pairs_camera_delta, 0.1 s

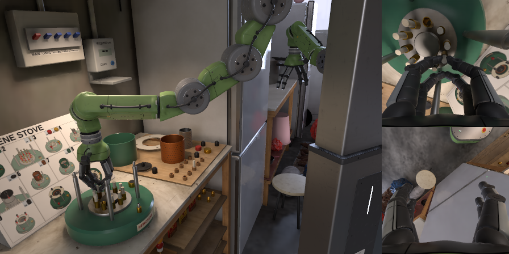R 511 -215 1389, 4 94 33, -91 17 -38, 126, tips 18 -74 147, 18 74 147, -18 74 147, -18 -74 147. L -291 183 875, 4 95 32, -100 5 -2, 3, tips 18 7 145, 18 -12 145, -18 -5 145, -18 5 145. Base. Camera 542, -4 -94 -33

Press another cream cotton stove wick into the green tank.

R: position x=-1 y=+0 z=+0 rotation rx=+0.0 ry=+0.0 rz=-0.1 | L: position x=+3 y=+10 z=+5 rotation rx=+0.3 ry=+0.2 rz=-0.3 grip=-3 thumb thumb_x=+0 thumb_y=-23 thumb_z=-13 index index_x=+0 index_y=+33 index_z=-19 middle middle_x=+0 middle_y=+30 middle_z=-21 ring ring_x=+0 ring_y=-31 ring_z=-21 | base forward=+0 left=+0 turn_left=+0.0
